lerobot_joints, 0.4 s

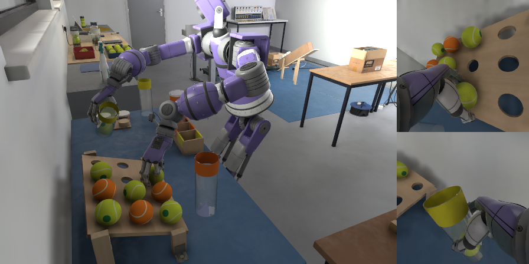R joints 103 4 -80 63 53 -63 56, 642 102 188, -2 16 -99, 99 16 0, 68, tips 15 5 124, 24 88 126, 7 88 126, -10 43 56. L joints 115 68 -115 96 47 -59 88, 534 431 102, 0 0 -100, -75 -66 0, 78, tips 15 0 124, 24 -93 125, 6 -94 126, -10 -40 66. Torso joints 454. Base. Camera 699 1194 668, -35 -81 -46, -92 39 0
{"right_j1.pos": 103.2, "right_j2.pos": 4.3, "right_j3.pos": -80.5, "right_j4.pos": 62.8, "right_j5.pos": 52.9, "right_j6.pos": -63.0, "right_j7.pos": 56.4, "right_grip.pos": 70, "right_thumb_x.pos": 14.9, "right_thumb_y.pos": 5.5, "right_thumb_z.pos": 124.3, "right_index_x.pos": 24.1, "right_index_y.pos": 88.0, "right_index_z.pos": 125.6, "right_middle_x.pos": 6.7, "right_middle_y.pos": 88.1, "right_middle_z.pos": 125.6, "right_ring_x.pos": -10.2, "right_ring_y.pos": 43.1, "right_ring_z.pos": 55.8, "left_j1.pos": 114.8, "left_j2.pos": 68.2, "left_j3.pos": -114.6, "left_j4.pos": 95.9, "left_j5.pos": 47.4, "left_j6.pos": -59.1, "left_j7.pos": 88.2, "left_grip.pos": 81, "left_thumb_x.pos": 15.1, "left_thumb_y.pos": -0.4, "left_thumb_z.pos": 124.4, "left_index_x.pos": 24.0, "left_index_y.pos": -93.4, "left_index_z.pos": 125.3, "left_middle_x.pos": 5.9, "left_middle_y.pos": -93.5, "left_middle_z.pos": 125.7, "left_ring_x.pos": -9.9, "left_ring_y.pos": -40.3, "left_ring_z.pos": 65.8, "t1.pos": 454.0, "forward.pos": 0.0, "left.pos": 0.0, "turn_left.pos": 0.0}

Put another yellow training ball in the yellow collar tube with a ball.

{"right_j1.pos": 103.2, "right_j2.pos": 4.3, "right_j3.pos": -80.5, "right_j4.pos": 62.8, "right_j5.pos": 52.9, "right_j6.pos": -63.0, "right_j7.pos": 56.4, "right_grip.pos": 55, "right_thumb_x.pos": 16.5, "right_thumb_y.pos": 35.6, "right_thumb_z.pos": 120.8, "right_index_x.pos": 22.8, "right_index_y.pos": 73.6, "right_index_z.pos": 125.0, "right_middle_x.pos": 5.6, "right_middle_y.pos": 73.8, "right_middle_z.pos": 123.5, "right_ring_x.pos": -10.1, "right_ring_y.pos": 42.4, "right_ring_z.pos": 56.5, "left_j1.pos": 114.8, "left_j2.pos": 68.2, "left_j3.pos": -114.6, "left_j4.pos": 95.9, "left_j5.pos": 47.4, "left_j6.pos": -59.1, "left_j7.pos": 88.2, "left_grip.pos": 63, "left_thumb_x.pos": 15.2, "left_thumb_y.pos": -13.9, "left_thumb_z.pos": 124.5, "left_index_x.pos": 24.0, "left_index_y.pos": -84.3, "left_index_z.pos": 125.3, "left_middle_x.pos": 5.9, "left_middle_y.pos": -86.0, "left_middle_z.pos": 125.3, "left_ring_x.pos": -9.9, "left_ring_y.pos": -40.4, "left_ring_z.pos": 65.1, "t1.pos": 454.1, "forward.pos": 0.0, "left.pos": 0.0, "turn_left.pos": 0.0}
